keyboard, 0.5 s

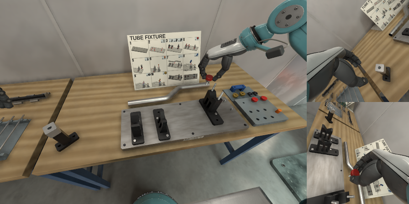R 213 263 366, 0 100 0, -88 0 48, 21, tips 15 27 125, 21 63 126, 4 64 125. L -409 240 175, 0 100 0, 0 0 -100, 47, tips 15 -16 125, 24 -77 126, 6 -78 125. Base. Camera 1338, 0 75 67, 100 0 0

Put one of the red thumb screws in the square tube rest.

R> a116 f27 s18 q14 x15
